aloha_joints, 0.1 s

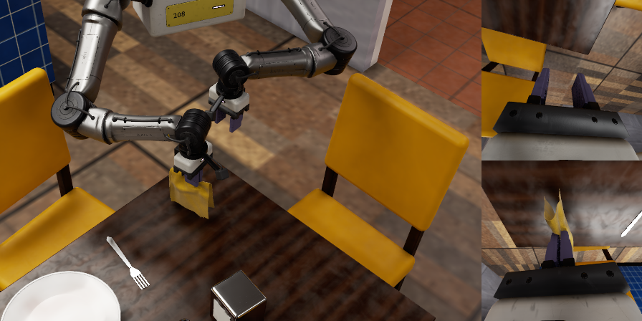R joints 54 35 -55 98 63 -105 18, 535 -202 890, 0 0 -100, 53 -85 0, 2. L joints 76 8 -81 101 78 -100 27, 434 -62 956, 0 0 -100, -89 -45 0, 41. Torso joints 307. Base. Camera 1572 -628 2103, -62 33 -71, 42 90 6
[1.332, 0.148, -1.405, 1.763, 1.363, -1.743, 0.470, 0.43, 0.950, 0.616, -0.958, 1.715, 1.096, -1.831, 0.322, 0.03, 0.307, 0.000, 0.000, 0.000]

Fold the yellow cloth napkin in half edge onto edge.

[1.330, 0.149, -1.407, 1.763, 1.361, -1.742, 0.469, 0.43, 0.949, 0.645, -0.992, 1.643, 1.094, -1.755, 0.252, 0.00, 0.308, 0.000, 0.000, 0.000]
